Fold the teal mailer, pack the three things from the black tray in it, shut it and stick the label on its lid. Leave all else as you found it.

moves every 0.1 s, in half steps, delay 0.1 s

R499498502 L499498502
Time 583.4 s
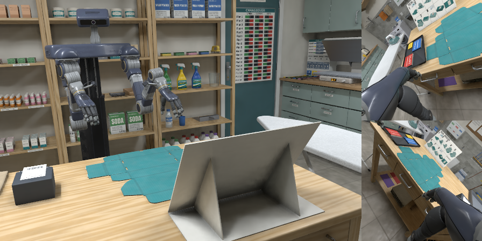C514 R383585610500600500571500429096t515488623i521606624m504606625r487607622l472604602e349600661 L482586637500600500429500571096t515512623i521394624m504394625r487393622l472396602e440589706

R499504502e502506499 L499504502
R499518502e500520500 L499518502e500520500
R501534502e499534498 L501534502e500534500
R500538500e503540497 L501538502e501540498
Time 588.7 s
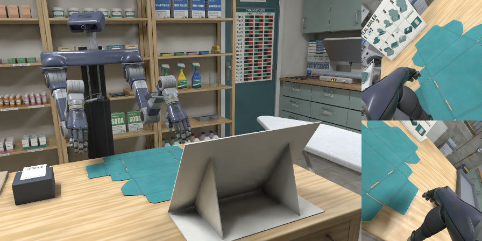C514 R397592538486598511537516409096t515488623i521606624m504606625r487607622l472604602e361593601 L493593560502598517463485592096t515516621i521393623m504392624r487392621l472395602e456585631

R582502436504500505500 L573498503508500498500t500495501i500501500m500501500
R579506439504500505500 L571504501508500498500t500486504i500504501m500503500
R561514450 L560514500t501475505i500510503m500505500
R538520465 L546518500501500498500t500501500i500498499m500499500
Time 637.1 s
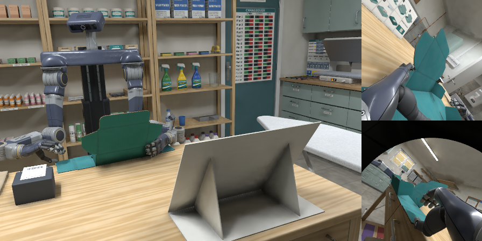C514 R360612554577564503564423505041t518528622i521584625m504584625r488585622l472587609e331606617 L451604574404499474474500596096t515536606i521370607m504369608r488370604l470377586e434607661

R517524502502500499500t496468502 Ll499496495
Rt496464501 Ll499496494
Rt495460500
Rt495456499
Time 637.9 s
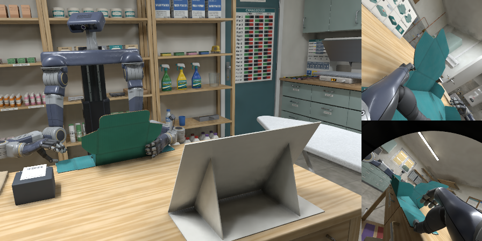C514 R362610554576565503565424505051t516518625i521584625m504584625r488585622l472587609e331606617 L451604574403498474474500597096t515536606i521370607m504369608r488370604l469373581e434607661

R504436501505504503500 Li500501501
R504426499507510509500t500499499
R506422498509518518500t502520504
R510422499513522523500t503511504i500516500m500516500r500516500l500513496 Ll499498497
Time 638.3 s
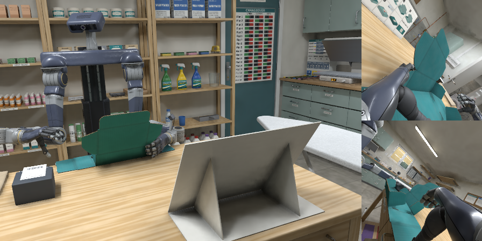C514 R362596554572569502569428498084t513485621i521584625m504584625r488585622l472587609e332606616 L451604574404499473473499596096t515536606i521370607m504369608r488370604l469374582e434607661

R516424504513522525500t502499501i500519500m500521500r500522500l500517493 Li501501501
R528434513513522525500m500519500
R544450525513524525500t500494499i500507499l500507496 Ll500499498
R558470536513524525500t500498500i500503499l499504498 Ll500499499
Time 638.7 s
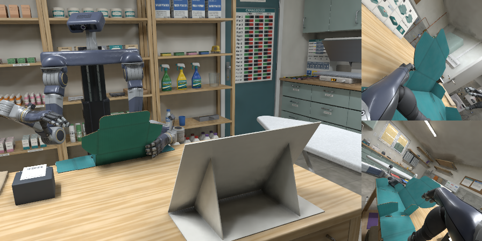C514 R366581556557582498580444479096t515489623i521603625m504604626r487606622l473601604e332604613 L451604574404499473473499596096t515536606i521370607m504369608r488370604l469374581e434607661

R566486542515522525500
R568498543515522525500
R569504541514522527500 Ll500501500
R568506537513522525500
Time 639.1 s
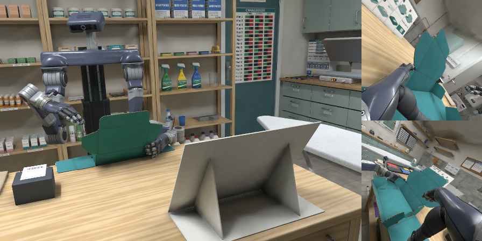C514 R380579565539592499584464459096t515488623i521605625m504606626r488606622l472604602e335605614 L451604574404499473473499596096t515536606i521370607m504369608r488370604l469373581e434607661

R566506536513522525500 Ll500501501
R566506536513522525500 Ll499499498
R568506535513524525500 Ll499498498
R562504530511522524500
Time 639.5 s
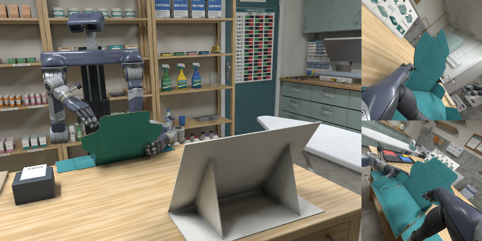C514 R394580573520598504581486443096t515488623i521605625m504606626r488606622l472604602e340603611 L451604574404499473473499596096t515536606i521370607m504369608r488370604l470376585e434607661

R553502525510518520500e534476464
R546498523509514516500e510468445
R546500525509514516500e481448416 Ll500500499
R552508529512518520500e475424395
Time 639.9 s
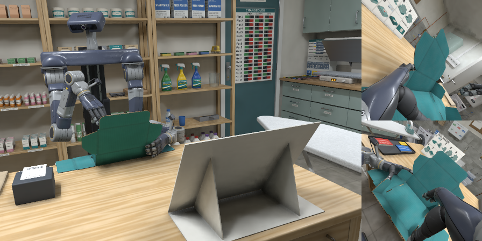C514 R405580579505599509573502432096t515488623i521605625m504606626r488606622l472604602e347598602 L451604574404499473473499596096t515536606i521370607m504369608r488370604l469374583e434607661

R554516531513520523500e494412402 Ll499500500
R554532529513522525500e521424432 Li501502500l500500501
R549546526513522523500e529448463 Ll500500501
R533558522508514514500e512474482 Li501501500l500501501
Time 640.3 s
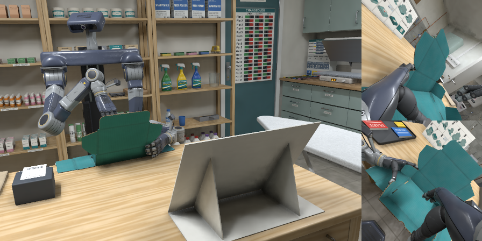C514 R415586586489598518559521422096t515488623i521605625m504606626r488607622l472604602e346581582 L451604574404499473473499596096t515536606i521371607m504369608r488370604l469374582e434607662

R518564514504506507500e487492491
R507566504e478512504
R504564499e475526515 Ll500501501
R502558499e478528518 Li501500501l500500501
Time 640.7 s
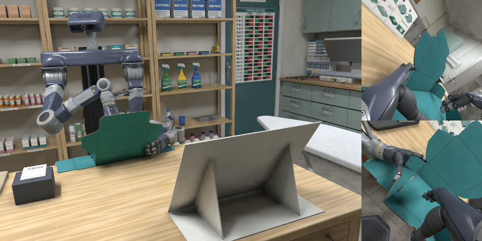C514 R419600588484596522554527420096t515488623i521605625m504606626r488607622l472604602e346578580 L451604574404499473473499596096t515536606i521371607m504369608r488370604l469375583e434607661

R500548500e481522516
R501540502
R501532502 Ll500499499
R501524502
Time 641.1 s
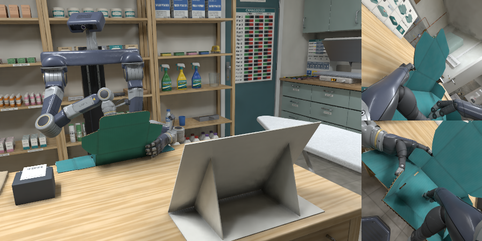C514 R419610589485596522554527420096t515487623i521605625m504606626r488607622l472604602e342583584 L451604574404499473473499596096t515536606i521370607m504369608r488370604l469375584e434607661

R499520502
R499518502m500501500
Rt500506502m500502500
R498516501505500503500t500507503
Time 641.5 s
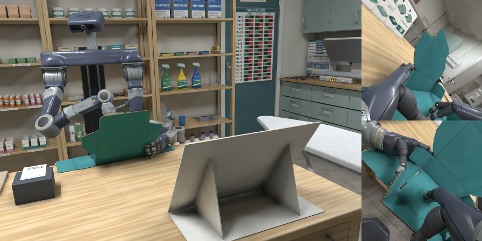C514 R419611589486597520555524420096t515483621i521605625m504605625r488607622l472604602e341585585 L451604574404499474474500596096t515536606i521370607m504369608r488370604l469375583e434607661

Rt501509503m500502501
R499516498505502503500 L496522499
R504518493505504503500t500511504 L499522490504504513500
R508522485505506503500t500513505 L502522479504506513500
R513522478505506503500t501514505m500503502 L506520469504508513500l500501501
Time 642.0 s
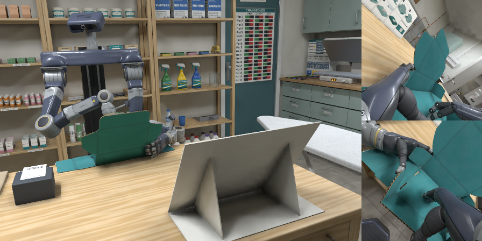C514 R420611589487597520554524419096t515482620i521605625m504605625r488607622l472604602e341585585 L451604574403499474474499597096t515536606i521370607m504369608r488370604l469374583e434607660

R515522473505508505500t501515505 L509520466504510513500
R514522475t501518506m500505501 L508520469503510512500
R511524478505506505500t501519506 L505520474501510512500l499500500
Rt501520506m500507500 L503520482
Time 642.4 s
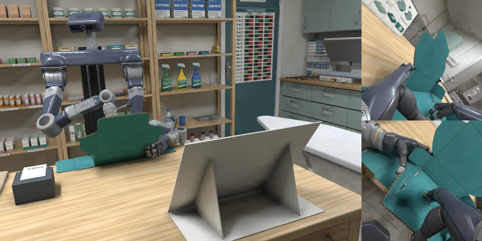C514 R422611586487597520550524417096t515482621i521605625m504603626r488607622l472604602e343584584 L452604569403498477477498597096t515536606i521370607m504369608r488370604l470375584e438604654

Rt501521506m500508500
Rt501522506
Rt501521505m500509499
R501526489505498503500t501520505
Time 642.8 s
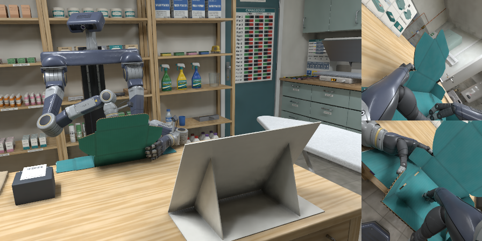C514 R422611585487597521549524416096t515485622i521605625m504604626r488607622l472604602e344583584 L452604568402498479479498598096t515536606i521371607m504369608r488370604l469375584e439604652

R496524487505484503500t501520505m500509499
R492524486505472505500m500511499 Li502500500
R488522487508468506500t499506501m500513499e473496493
R486520487508466506500t499500500m500515499 Ll501500500
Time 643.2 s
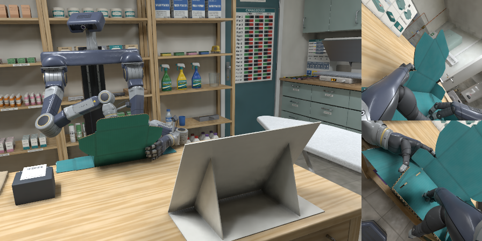C514 R422611584485597518558523422085t517502627i521605625m504600626r488607622l472604602e341583584 L453604568402498479479498598096t515536606i521371607m504369608r488370604l469375584e439604652

R488520487508466506500t498495498m500517498
R488520487508466508500t499490498m500518498
R487522485508466508500t498488497m500519498 L500520494l500501501
R487522485508466508500t497488497m500519498 L500516494i502500499
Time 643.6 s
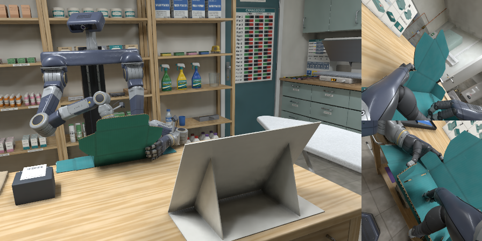C514 R419611582480597514575524439088t517500626i521605625m504601625r488607622l472604602e336582582 L453604568402498479479498598096t515536606i521371607m504369608r488370604l470375583e439604653

R487522485508466508500t497491497m499520497 L498504494l500501501
R489522484507466509500t498494498m499520497 L498492499l500501502
R489522484507466509500m498521496 L491492511500506506500
R489522484507466510500m498522496e495484489 L486494525499506502500l500501501
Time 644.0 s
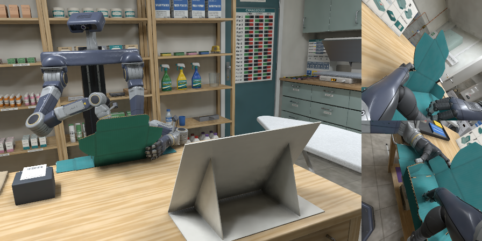C514 R417611579476597508588525460096t515486622i521605625m505602626r488607622l472604602e332581581 L452603568402496479479496598096t515536606i521371606m504369608r488370604l470376585e438604653

R490524486507466510500t498500500m497523496 L483498528498502501500i502500501l500499498
R492524486505470511500t497501500m497524495 L482502524498498501500i501501502l499498497
R493524490505482511500t494502501m498524495 L481504520501492502500i501502503
Rt493503501 L481506514501488502500i500504504l500500501
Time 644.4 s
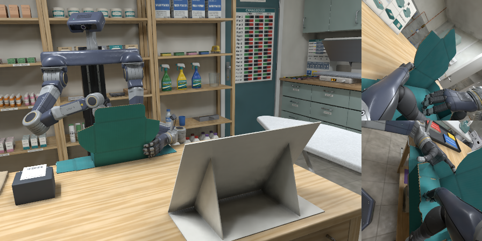C514 R415611577474597502595526482096t519484622i521605625m503604625r488607622l472604602e330578579 L449603573402496479480496598096t515536606i523367604m504369608r488370604l470376584e435606658

Rt492503501m500523495 L483506505499492502500i499505504l500500501
R495522497 L485508498i497506504
R496518499t491503500m501523494 L489520497501500502500m500501500l500499499
R496516499t491505501 L491530496i497506504
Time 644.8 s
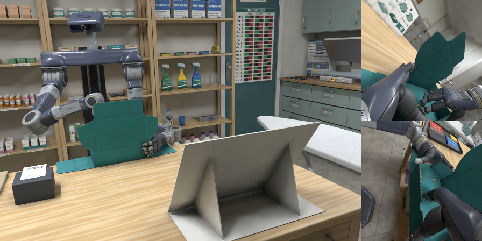C514 R415611576474596502595526483096t518484622i521605625m502605625r488607622l472604602e330578579 L447603575404494473473497596096t515536606i524368605m504369608r488370604l469376584e432608665

R498516499t492506501m503521494 L493530498i496506504
Rt493505501m503516496 Lt499500500
Rm503511498 L495526497i496506504
Rm503510499
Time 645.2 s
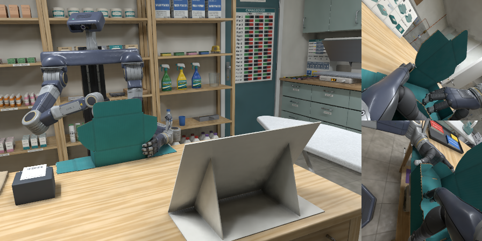C514 R414611577473596502595527483096t513490623i521605625m502615623r488607622l472604602e330578579 L446604575404497472472499596096t516537606i522369606m504370608r488370604l469375583e432608665

Rt496500500m503508499
Rm504507499
Rt496500499m504505499 Lt498499501i497506505
R501508498m504504500
R501496498m504502500 Li496506505
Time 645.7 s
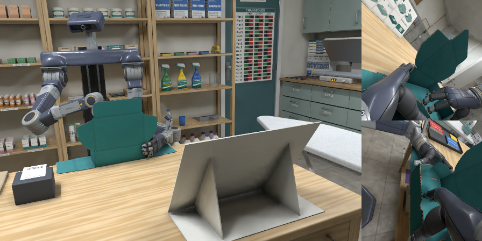C514 R414611577473596502595526483096t514489623i521605625m503614624r488607622l472604602e330578579 L446604575404498472472499596096t516537606i522369607m504370608r488370604l469375583e432608665

R498468501t497499499m503501500
R497434503t498500500m502497500 Li497507504
R497420503t501500501m498492501e517456472
R499424498t504499501m498492501e517454472 Lt498499501l499501501
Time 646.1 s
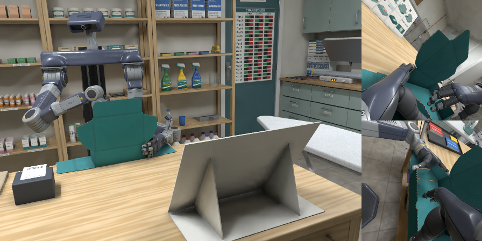C514 R414601577471595503594530485096t511489622i521605625m507614624r488607622l472604602e332574576 L447604574404498471471499596096t516537606i521370608m504370608r488370604l469374583e431608666

R490432492502498499500e503464481
R473442487501498496500m499497500
R450464478500498485500 Li498505503
R434488473499496473500t501503501i500498501m499498500r500499500l500499501 Lt498499501
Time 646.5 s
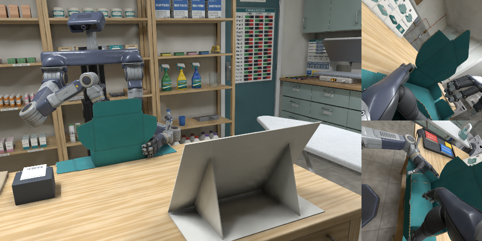C514 R410587575473596503595527486096t514488623i521605625m505607625r488607622l472604602e332567572 L447604574404498472472499596096t515537606i521371608m504370608r488370604l469376584e431608666

R425500469499494465500t500511501i500490501m500490500r500490500l500493504
R424502467500494463500t500512501i500488501m500487500r500489500l500492504 Lt497499501
R426504466498494463500t500513500i500489500m500488500r500489500l501492504 Li498504502
R427506468498494463500t500511500i500490499m500488500r500489500l501491504e437558588
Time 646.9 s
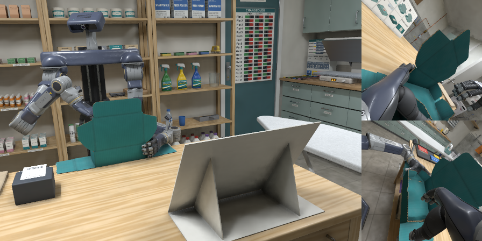C514 R394586568500600502599501490081t515499624i521594626m504596625r488597622l472597606e313579583 L446604574404498472472499596096t515536606i521371608m504370608r488370604l469376584e432608666

R428506472499494465500t500503500i501500500m500499500r500493500
R426504473499494465500t500512500i500494500m500495500r500492500l500492502
R427510475498492463500t500503500i500496500m500495500r500497500l500498501 Li498503503
R429518476498492463500t500509500m500497500r500497500l500498500 Ll500500501
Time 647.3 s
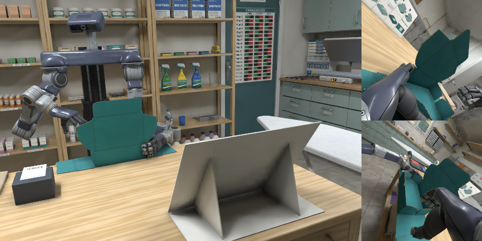C514 R379587562528596501596473495064t515509625i521587626m504589625r488587622l473588609e302592603 L446604574404498472472499596096t515536606i521371607m504370608r488370604l469375584e432608666

R433524477499494465500t500498500i501500500m500499500
R435526476499494465500i501500500m500498500l500500499 Li498504503
R433532477499492465500m500498500l499500500
R432538477499492465500i500499500
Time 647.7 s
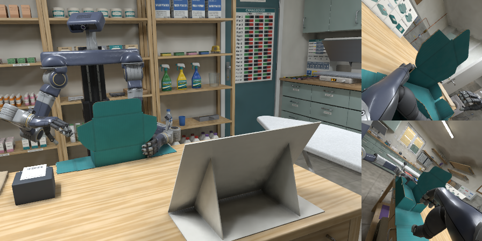C514 R365591558554584502584446500060t515510625i522585625m504586625r488585622l473587609e304599617 L446604574404498472472499596096t515536606i521370607m504370608r488370604l470376585e432608666

R440548479499494465500l500499500 Lt498499500i499504502
R454558484499494465500e500502506
R480568487499494475500
R506572490499496488500
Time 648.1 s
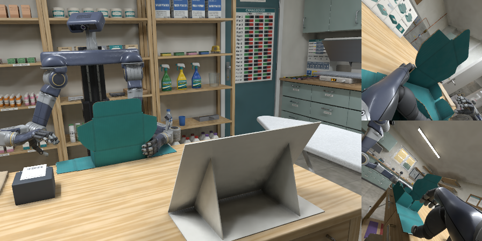C514 R353602554574567504567426504060t515509624i522584625m504585625r488585622l472586609e305601620 L446604574404498472472499596096t515537605i521371607m504370608r488370604l470377585e432608666

R521564494499498496500
R523550494500500500500 Ll500499498
R515532496
Lt498498502
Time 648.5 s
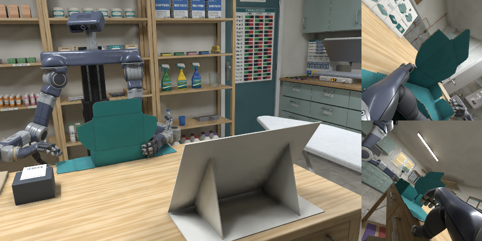C514 R357614553577564505564423505060t515509624i522584625m504585625r488585622l472587609e307602619 L446604574404498472472499596096t515537605i521371607m504370608r488370604l470377586e432608666

Ll499499498
R501500498
R504500499 Li498503503l499498497
R531498506
R568496514 Ll499497496
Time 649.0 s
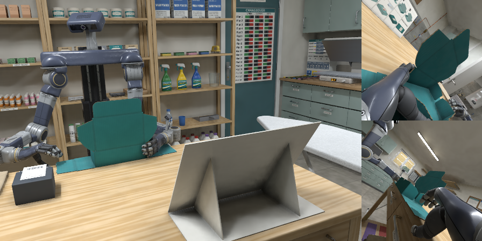C514 R357615553577564505564423505060t515509624i522584625m504585625r488585622l472587609e308602619 L446604574404499472472499596096t515536606i521370607m504370608r488370604l470377586e432608666

R568478514
R540454510e505504509 Li499504503l499497496
R524440504500498500500 Ll499496494
R525434501500494500500
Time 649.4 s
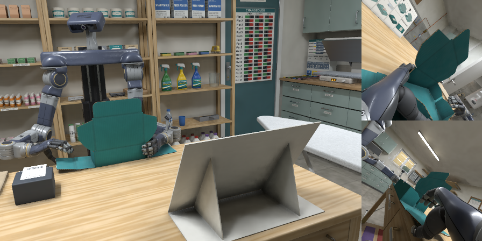C514 R369610555576564505564424505061t515508624i521584625m504585625r488585622l472587609e311604623 L446604574404498472472499596096t515536606i521369607m504370608r488370604l470375584e432608666

R535432501499488498500t500501500
R544432500499484498500
R552438502502482499500t500502500 Li499505503
R562446506500480500500t500503500
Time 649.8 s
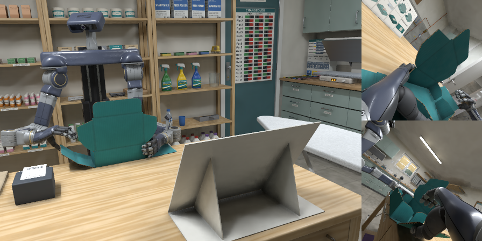C514 R376595556576564511563423511062t515507624i521584625m504585625r488585622l472587609e310601616 L446604574404498472472499596096t515536606i521369607m504370608r488370604l469373581e432608665

R570454506500478500500e500472440
R578462503500476500500t500504500 Ll499499498
R584476504500478500500
R588492509500482500500t499502500i500498500m500498500r500499500l500497500
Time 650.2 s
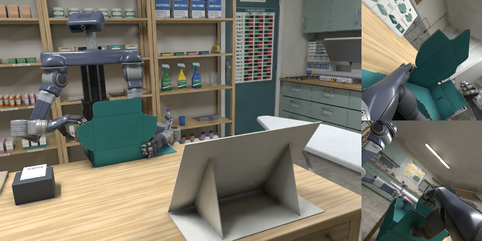C514 R390584558572565524561424521061t516508624i521584625m504585625r488585622l472587609e310595602 L446604574404498472472499596096t515536606i521370607m504370608r488370604l469373581e432608666

R570508512497490505500t499500500i500495500m500495500r500495500l500494500 Ll499500499
R542524511494496514500t499499500i500494500m500494500r500494500l500492500 Ll499500499
R521532507489500522500i500488500m500488500r500488500l500488500e495490489
R510534506487500528500t499501500i500496500m500495500r500494500l500496500e488484487 Lt499498502
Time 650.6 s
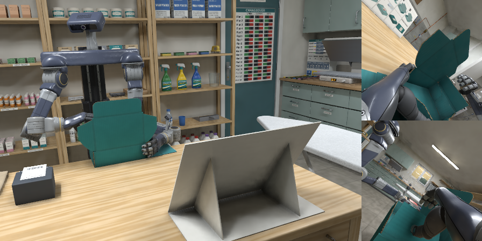C514 R404585561566569529563428529055t516510624i521580625m504581625r488581622l472581609e316592595 L446604574404498472472499596096t515536606i521371607m504370608r488370604l469375583e432608666

R502532501486502533500t500511499i499496499r500494500l500497500e487482485 Ll499499497
R500532500486502533500t501521497i499492498m500497499r500496500l500498500e489480482 Ll499499496
R502528499486500533500t502524495i499488497m500494498r500495500l500496500 Li499503502l499498496
R507522502484500533500t503526493i500485497m500491498r500495500l500496500 Lt499498501l499498495
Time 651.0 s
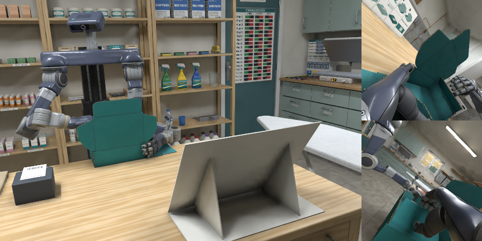C514 R404591561548585520578447535036t515522623i521572625m504575625r488573622l472575609e313587591 L446604574404498472472499596096t515536606i521371607m504370608r488370604l469375583e432608665

R509516504485500535500t502521493i500487497m500491498r500494500l500495500
R509512502487502535500t501514496i500490498m500492499r500494500l500494500 Ll499499498
R508512500486502533500i500493498m500493499r500494500l500493500
R508514500484500533500t500506499i500493499m500494500
